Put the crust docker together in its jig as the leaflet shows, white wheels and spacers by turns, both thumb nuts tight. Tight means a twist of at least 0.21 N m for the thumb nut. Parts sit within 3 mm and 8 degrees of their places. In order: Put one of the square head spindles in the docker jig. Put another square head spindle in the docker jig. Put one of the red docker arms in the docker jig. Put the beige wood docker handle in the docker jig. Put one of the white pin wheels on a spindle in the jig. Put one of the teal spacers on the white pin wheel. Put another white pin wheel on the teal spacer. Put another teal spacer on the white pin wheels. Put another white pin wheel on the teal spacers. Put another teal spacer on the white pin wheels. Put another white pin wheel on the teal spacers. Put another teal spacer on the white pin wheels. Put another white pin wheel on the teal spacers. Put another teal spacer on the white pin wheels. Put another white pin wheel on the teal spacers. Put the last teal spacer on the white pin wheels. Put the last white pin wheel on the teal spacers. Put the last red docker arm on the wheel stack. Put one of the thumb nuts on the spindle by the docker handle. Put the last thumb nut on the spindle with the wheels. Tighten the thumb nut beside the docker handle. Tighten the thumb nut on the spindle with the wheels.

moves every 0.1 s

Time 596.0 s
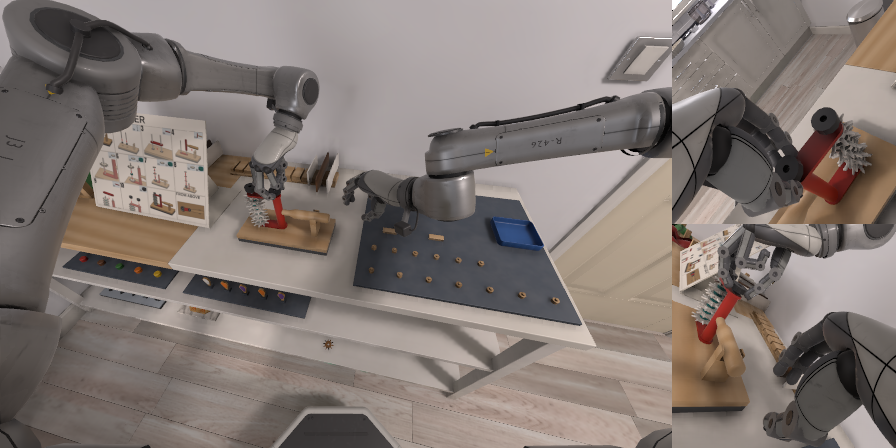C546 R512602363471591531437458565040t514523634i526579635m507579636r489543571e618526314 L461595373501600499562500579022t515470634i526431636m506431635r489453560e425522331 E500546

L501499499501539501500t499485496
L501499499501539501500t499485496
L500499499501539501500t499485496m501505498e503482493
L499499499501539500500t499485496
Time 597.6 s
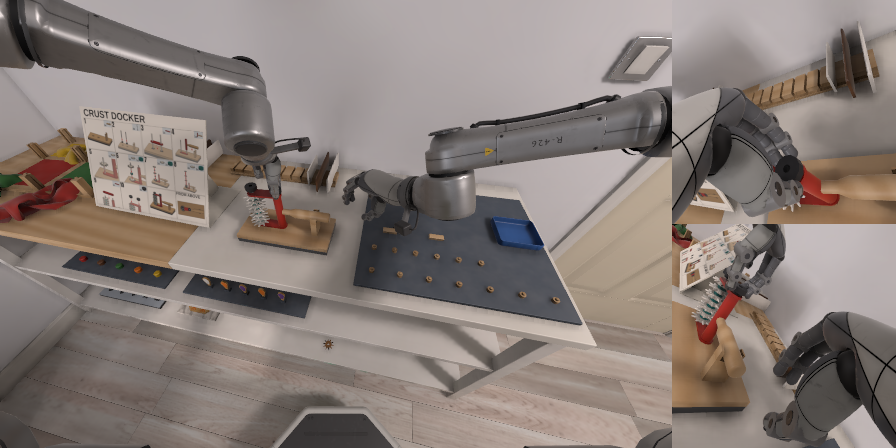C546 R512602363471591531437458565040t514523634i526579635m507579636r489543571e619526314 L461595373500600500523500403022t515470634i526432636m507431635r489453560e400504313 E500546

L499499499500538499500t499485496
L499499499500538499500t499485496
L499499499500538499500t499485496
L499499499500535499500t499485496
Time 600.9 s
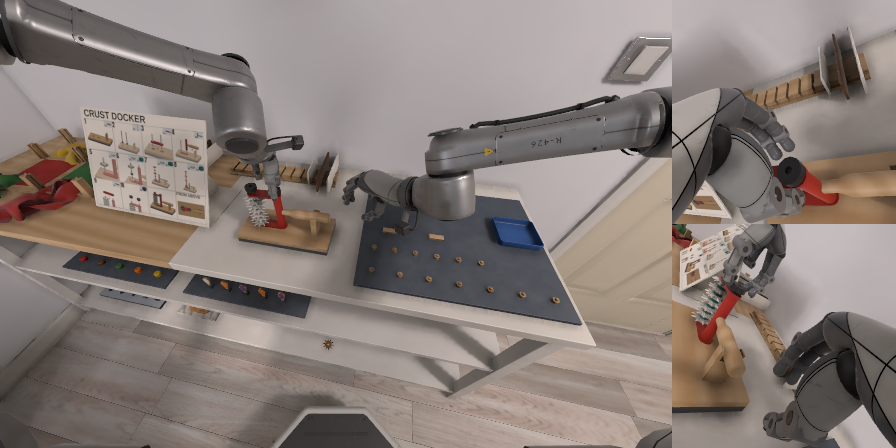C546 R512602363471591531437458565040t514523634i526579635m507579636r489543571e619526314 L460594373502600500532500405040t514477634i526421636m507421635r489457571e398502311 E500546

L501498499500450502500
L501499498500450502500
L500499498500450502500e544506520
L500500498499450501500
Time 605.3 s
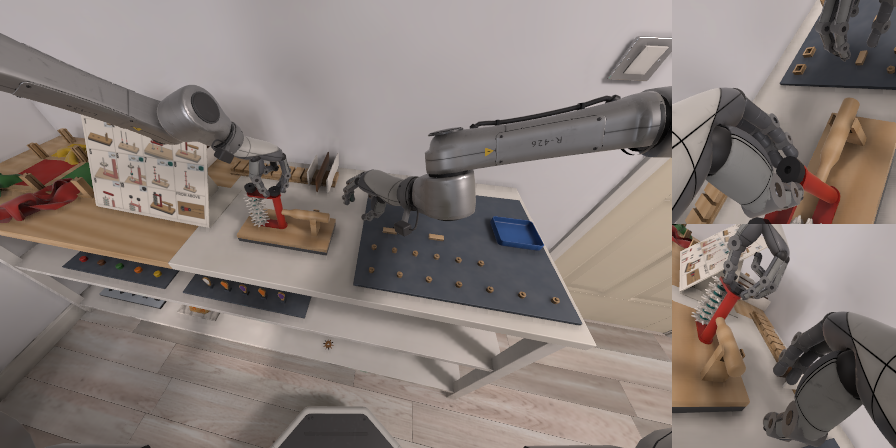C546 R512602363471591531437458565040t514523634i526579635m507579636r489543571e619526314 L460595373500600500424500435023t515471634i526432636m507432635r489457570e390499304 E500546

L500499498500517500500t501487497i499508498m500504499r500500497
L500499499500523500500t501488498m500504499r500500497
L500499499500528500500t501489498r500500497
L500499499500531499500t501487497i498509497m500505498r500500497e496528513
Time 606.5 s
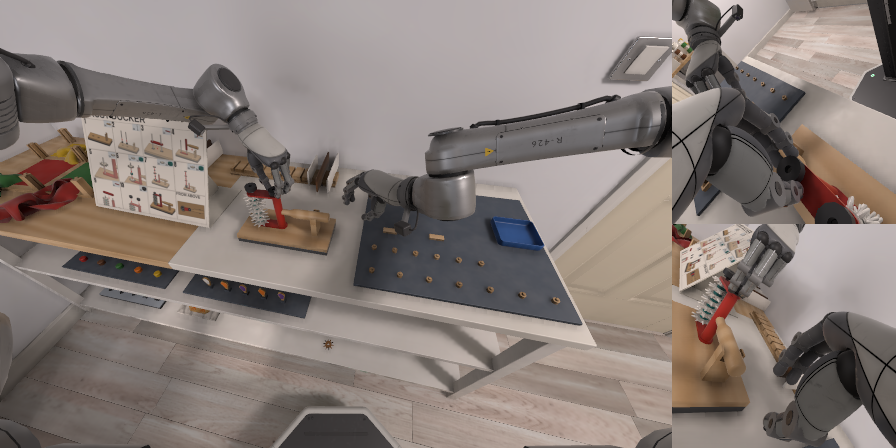C546 R512602363471591531437458565040t514523634i526579635m507579636r489543571e619526314 L461595373502600500416501554022t515470634i526432636m507432635r489454561e395523319 E500546

L501499499500532501500t502484496
L501499499500532501500t502484496
L501499499500532502500t502484496
L501499499500530502500t502484496
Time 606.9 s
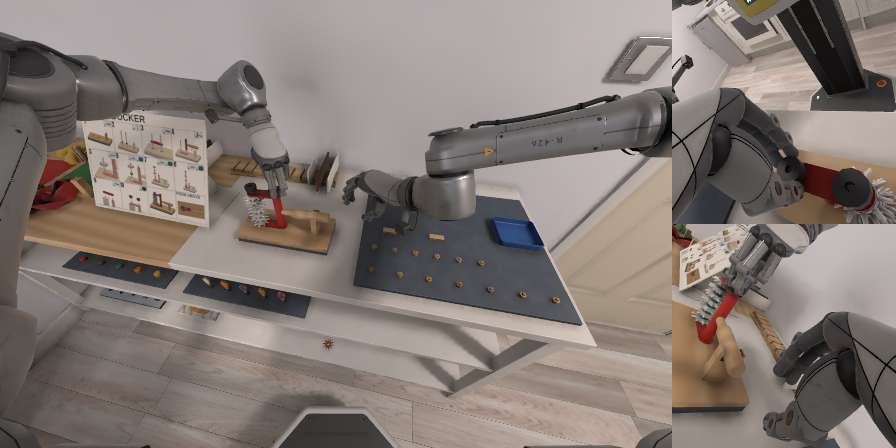C546 R512602363471591531437458565040t514523634i526579635m507579636r489543571e619526314 L461595373502600500449501586022t515470634i526432636m507432635r489453561e405526326 E500546

L501499499500525502500t502484496e529502511
L500499499500520501500t502484496
L500499499500515501500
L500499499500510501500t502487496m499504498
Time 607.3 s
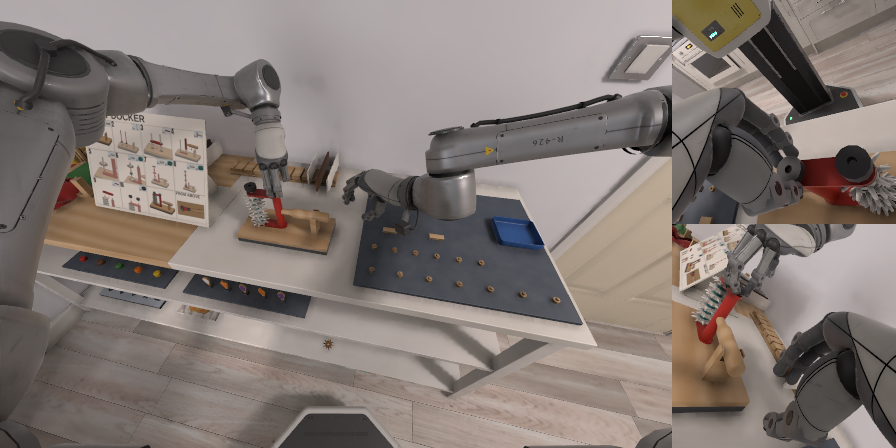C546 R512602363471591531437458565040t514523634i526579635m507579636r489543571e619526314 L461595373501600499474501597022t515470634i526432636m507432635r489453561e413526329 E500546

Lt501488497i498509497
Lt501489497m500503498
Li498508498m500503499
Lt501488497
L500499498501501500500
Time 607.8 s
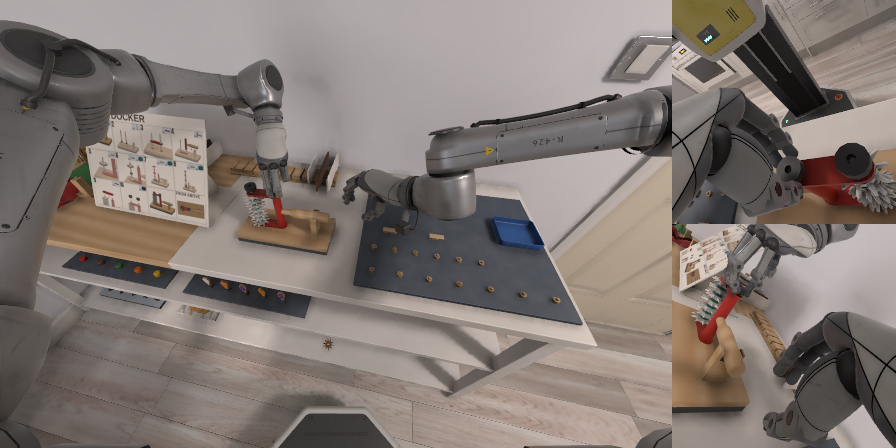C546 R512602363471591531437458565040t514523634i526579635m507579636r489543571e619526314 L461595373500600499476501597023t515471634i526431636m507432635r489453561e414526330 E500546

L500499498501504500500
L499499499500508500500
L499499499500512500500
L500499499500515500500
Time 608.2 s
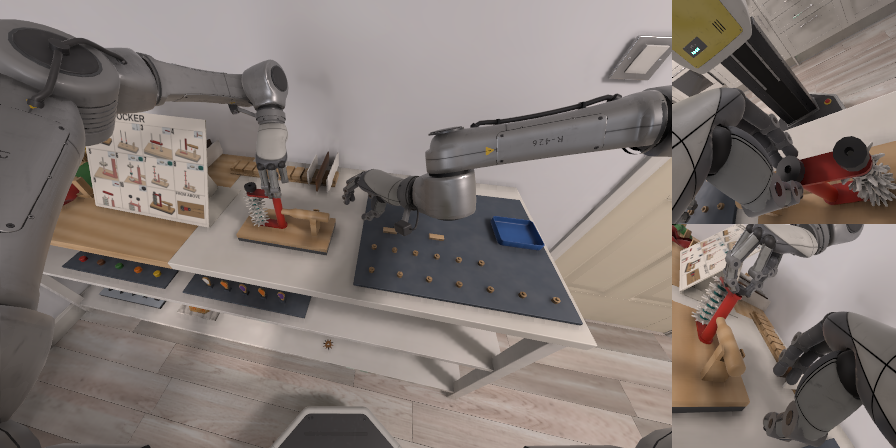C546 R512602363471591531437458565040t514523634i526579635m507579636r489543571e619526314 L461595373501600500489500599023t515471634i526431636m506432635r489453561e416526330 E500546

L500499499501519501500
L500499498501521501500
L500499498500522500500t501487497i499510497m500504498
L500499498500521500500t501486497m500505498
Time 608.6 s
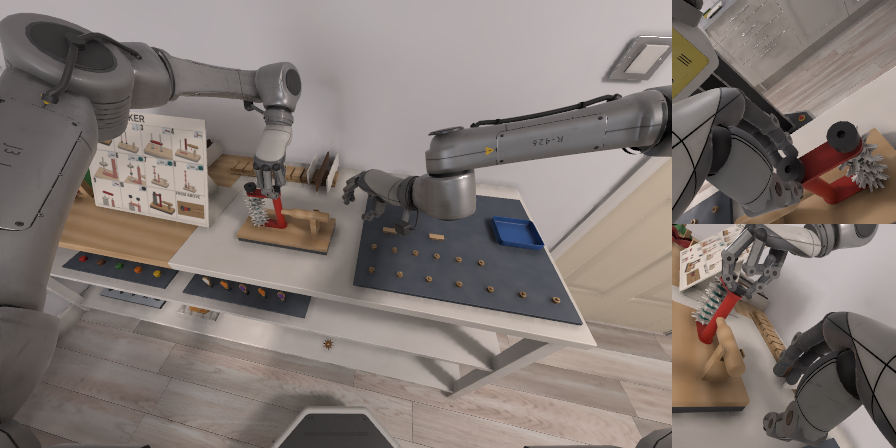C546 R512602363471591531437458565040t514523634i526579635m507579636r489543571e618526314 L461595373501600500519500598022t515471634i526432636m506432635r489453561e421525331 E500546

L500499499500521501500t501484496i499511497
L500499499500520501500t501484496e514494501
L500499499500518500500t501484496
L500499499501514500500t501484496
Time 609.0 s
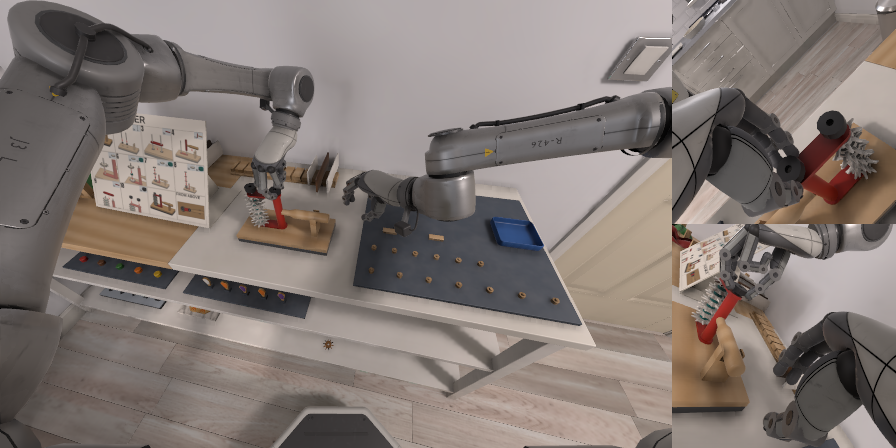C546 R512602363471591531437458565040t514523634i526579635m507579636r489543571e618526314 L461595373500600499543500590022t515470634i527432636m507432635r489453561e425523331 E500546

L499499498501510500500t501484496
L499499498500506500500t501485496
Lt501485496
Lt501485496i497511496
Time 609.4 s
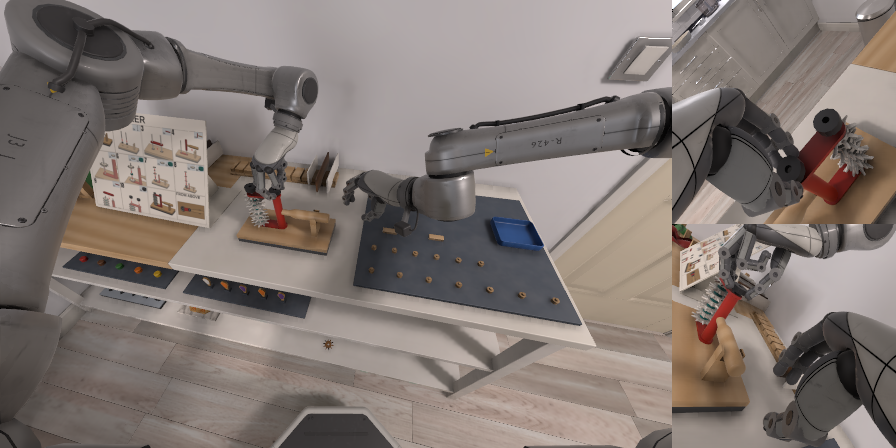C546 R512602363471591531437458565040t514523634i526579635m507579636r489543571e618526314 L461595373500600500551500586022t515470634i526432636m507432635r489453561e426521331 E500546

Lt501485496
Lt501484496
L500499499500502500500t501485496
L500499499500506500500t501487497i499510497m500504499
L500499499501511500500t501489497i499509497m500503499
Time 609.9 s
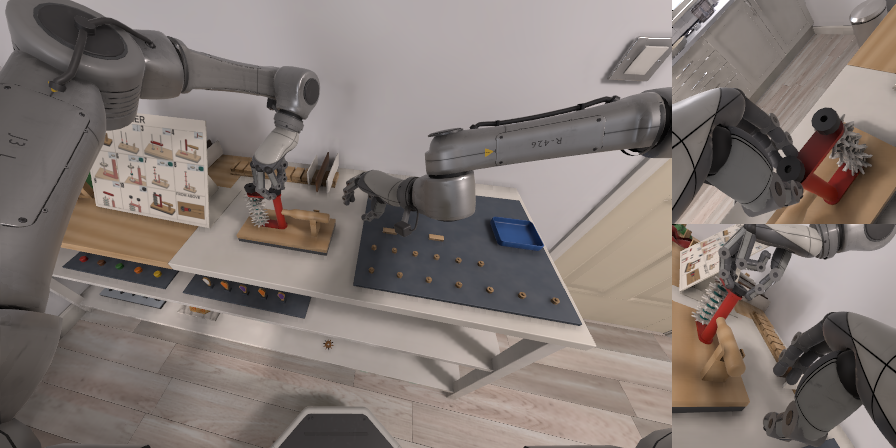C546 R512602363471591531437458565040t514523634i526579635m507579636r489543571e619526314 L461595373500600499556500583022t515470634i526432636m507432635r489453561e427521331 E500546

L499499499501516500500t501489497
L499499498500521500500t501489497i498509498
L500499499500526500500t501488497
L500499499500529500500t501488497
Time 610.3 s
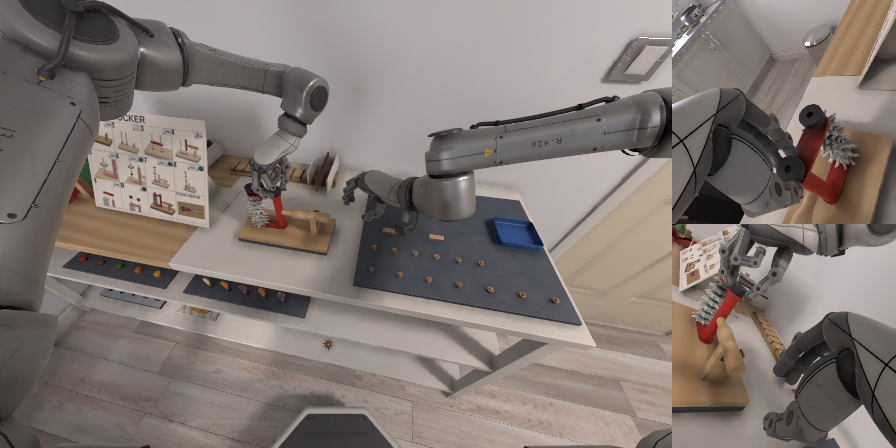C546 R512602363471591531437458565040t514523634i526579635m507579636r489543571e619526314 L461595373500600500580500560022t515471634i526432636m507432635r489453561e427518330 E500546

L500499498500530500500t501487497i498510497
L499499498501530500500t501485497m500504499e501486494
L499499499501530500500t501484496i498511496
L500499499500530500500t501484496
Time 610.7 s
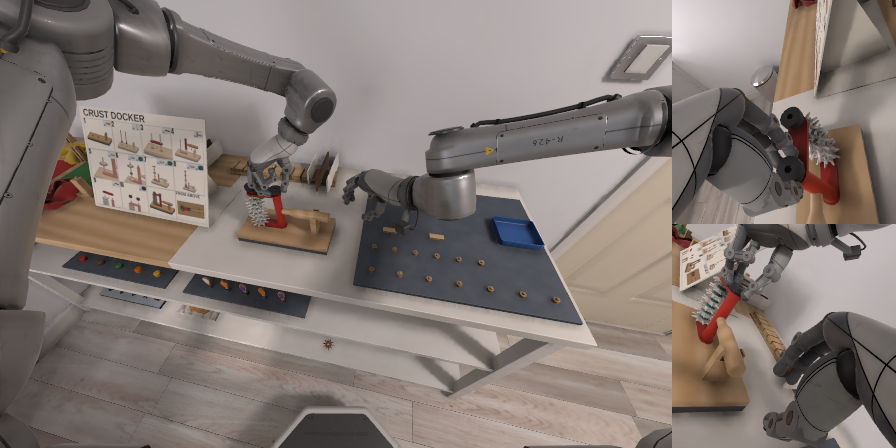C546 R512602363471591531437458565040t514523634i526579635m507579636r489543571e618526314 L461595373500600500598500520022t515470634i526432636m507432635r489453561e427511328 E500546

L500499499500530500500t501484495m500504498
L499499499500527500500t501484496
L499498498501523500500t501485496
L500498498501519500500t501485496
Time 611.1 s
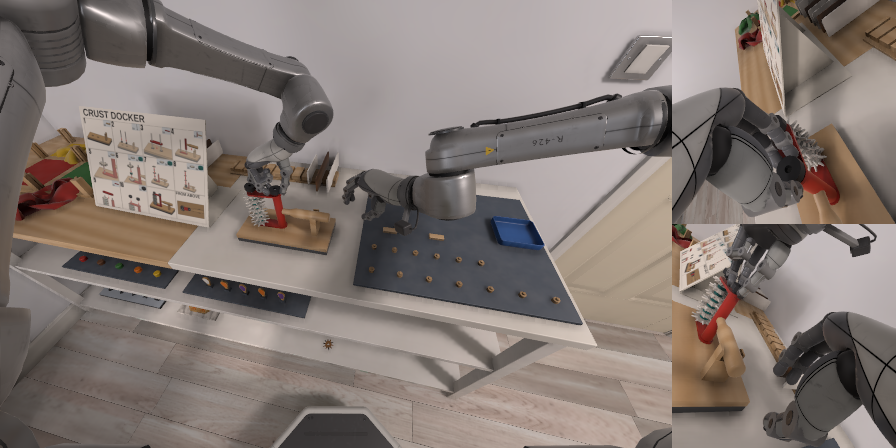C546 R512602363471591531437458565040t514523634i526579635m507579636r489543571e619526314 L461595373500600500599500483022t515470634i526432636m507432635r489453561e423507325 E500546

L500499499500514500500t501485496
L500499499500508500500t501485496
Lt501485496
L500498499500501500500t501485496
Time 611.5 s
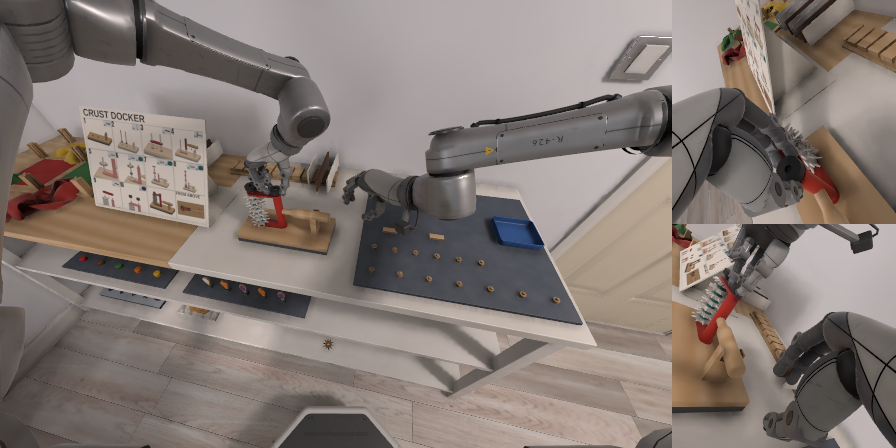C546 R512602363471591531437458565040t514523634i526579635m507579636r489543571e619526314 L461595373500600500596500473022t515470634i526432636m507432635r489453561e421505324 E500546

Lt501485496
Lt501485496
Lt501485496
Lt501478493i498515495m500508497
Lt502474491i497516494m500509496
Lt502473491i497517494m500510496
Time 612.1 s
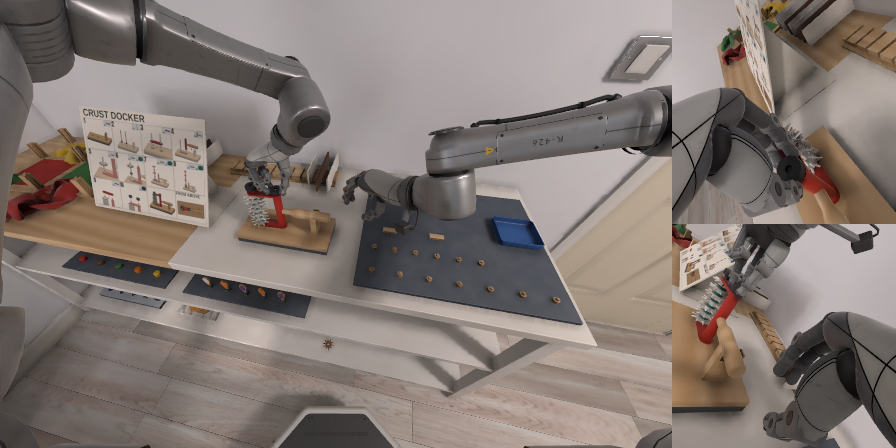C546 R512602363471591531437458565040t514523634i526579635m507579636r489543571e618526314 L461595373500600500596500473021t515470634i527432636m507433635r489453561e421505324 E500546

Lt502474491
Lt501477493i497515495m499508497
Lt501481494i498513496m499505498
Lt501481494
L499499499500501500500t501481494
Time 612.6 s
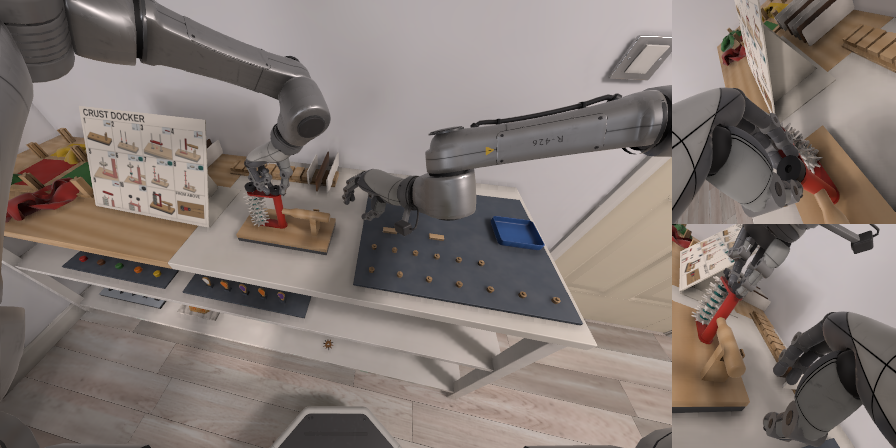C546 R512602363471591531437458565040t514523634i526579635m507579636r489543571e619526314 L461595373500600500596500473021t515470634i527432636m506433635r489453561e421505324 E500546

L499499499500503500500t501481494
L499499498500506499500t501481495
L500499498500509499500t501481495
L500499499501512500500t501481494m500506498
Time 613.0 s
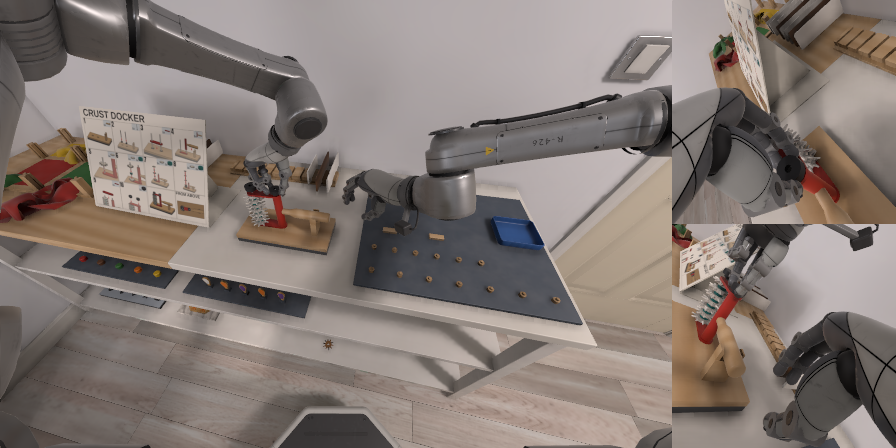C546 R512602363471591531437458565040t514523634i526579635m507579636r489543571e619526314 L461595373500600500594500465021t515470634i527432636m506433635r489453561e420505323 E500546

L499498499501514500500t501480494i497514496
L499498499500514500500t501480494
L499499499500512500500t501479494i496515495m500507498
L500499499500510500500t501479494e496497498
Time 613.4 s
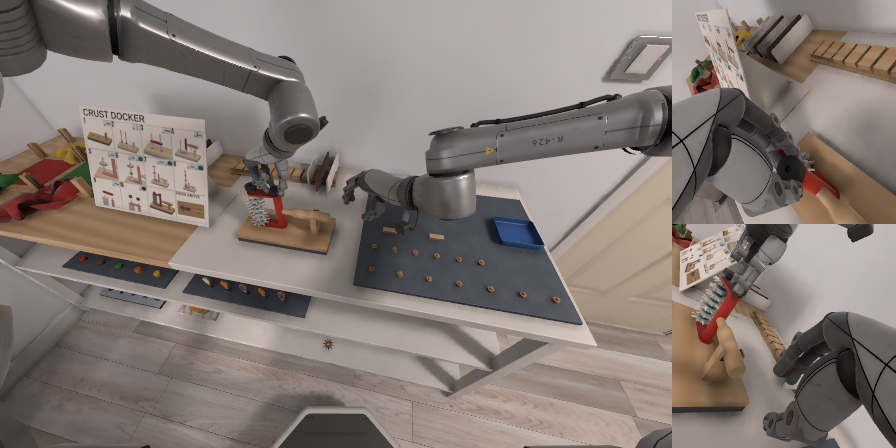C546 R512602363471591531437458565040t514523634i526579635m507579636r489543571e619526314 L461595373500600500585500448021t515469634i527432636m506433635r489453561e416503321 E500546

L500499499500508500500t501478493
L500499498500505500500t501478493m500507497
Lt501478493i498516495
Lt501481495i498514496m500505498
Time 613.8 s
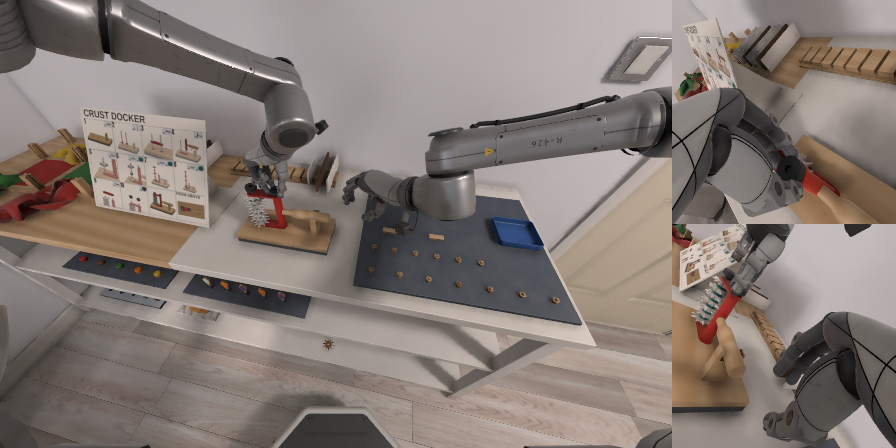C546 R512602363471591531437458565040t514523634i526579635m507579636r489543571e619526314 L461595373500600500581500441021t515470634i526432636m506433635r489453561e415503320 E500546

Lt501481494
Lt501481494
L500499499500502499500t500481494
L500499499500504500500t500481494
L499499499500508500500t500481495
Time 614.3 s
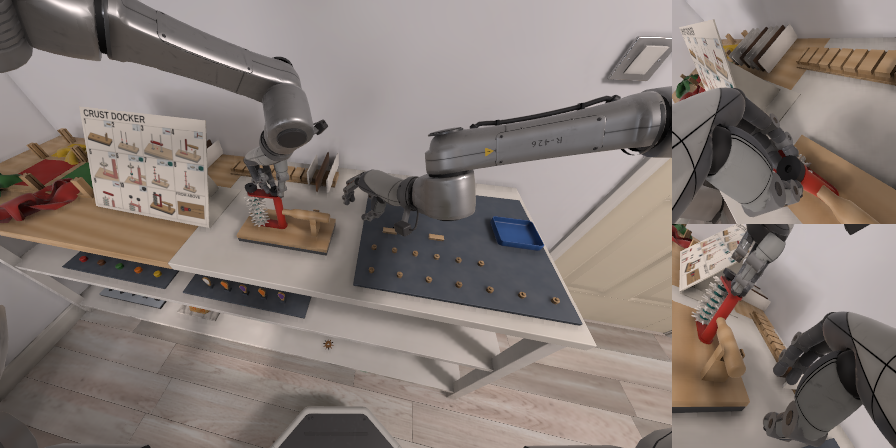C546 R512602363471591531437458565040t514523634i526579635m507579636r489543571e619526314 L461595373500600500579500439021t515470634i526431636m506433635r489453561e415503320 E500546

L499499499500512500500t500481495
L499499498500515499500t500481495
L500499498500518500500t500481494
L500499499500521500500t500481494
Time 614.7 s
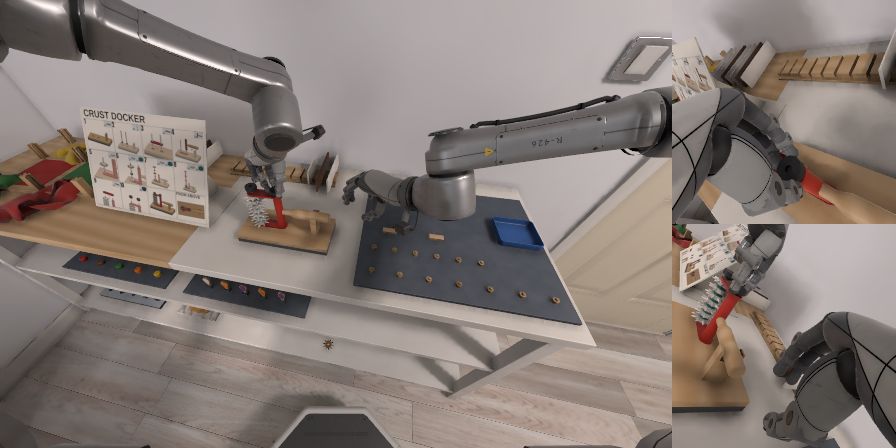C546 R512602363471591531437458565040t514523634i526579635m507579636r489543571e619526314 L461595373500600500565500424022t515470634i526432636m506433635r489453561e410502318 E500546

L500499499500522500500t500481494
L499499499500521499500t500481494
L499499499500521499500t500480494i497515495m500506498
L500499499500520499500t500479493i497516494e484502492
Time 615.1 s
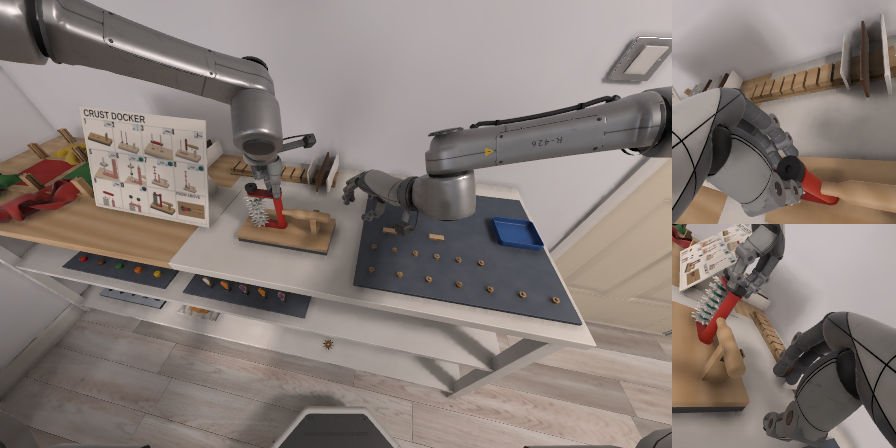C546 R512602363471591531437458565040t514523634i526579635m507579636r489543571e619526314 L461595373500600500538500408021t515470634i526432636m506433635r489453561e402503314 E500546

L500499499501517500500t500477493m500507497
L500499499501514500500t500476492i497517494m500508497
L500498499500510499500t500476492
L500498499500506499500t500476492
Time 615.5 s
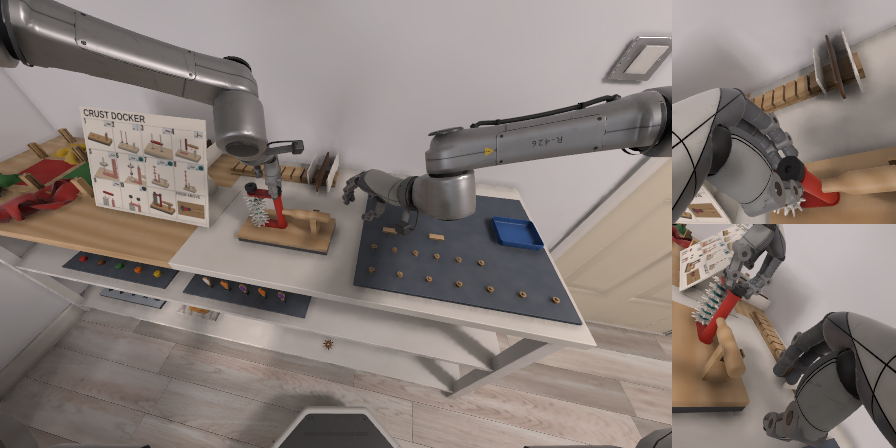C546 R512602363471591531437458565040t514523634i526579635m507579636r489543571e619526314 L461595373500600501519501402021t515470634i526432636m506433635r489453561e397503311 E500546

Lt500476492m500507497
Lt500479494i498515495m501505498
L500499499500500500500t499481494i498514495m501504498
Lt499481494
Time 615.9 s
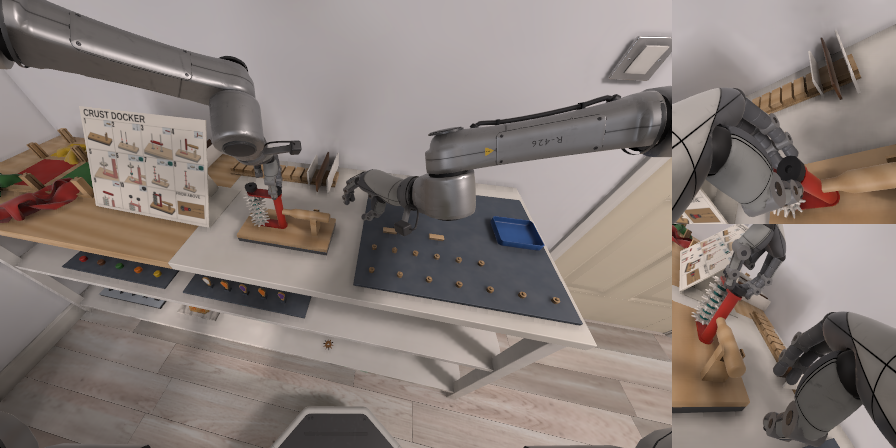C546 R512602363471591531437458565040t514523634i526579635m507579636r489543571e619526314 L461595373500600500516500401022t515470634i526432636m507433635r489453561e396503311 E500546

Lt499481494m500505498
L500498498500502500500t499481494
L500498498500504500500t499481495
L500499499500508500500t499481495
